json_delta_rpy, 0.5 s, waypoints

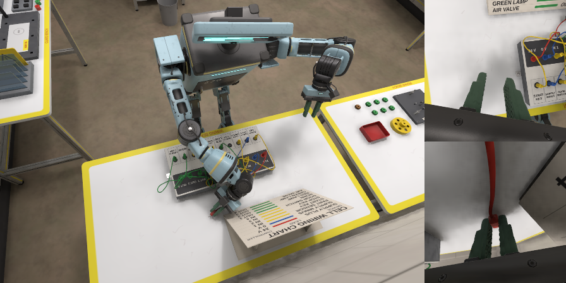R 699 -225 22, 24 -65 -72, 94 34 0, 12. L 474 266 282, 40 -15 -90, -35 -94 0, 28. Base. Camera 851 -360 1056, -42 20 -88, 31 95 7

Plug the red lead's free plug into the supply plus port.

{"right": {"position": {"x": -31.9, "y": 21.1, "z": 158.5}, "rotation": {"roll": 5.9, "pitch": 6.3, "yaw": 28.6}, "grip": 0.00}, "left": {"position": {"x": -0.1, "y": 0.0, "z": 0.1}}, "base": {"forward": -0.1, "left": 0.0, "turn_left": 0.0}}
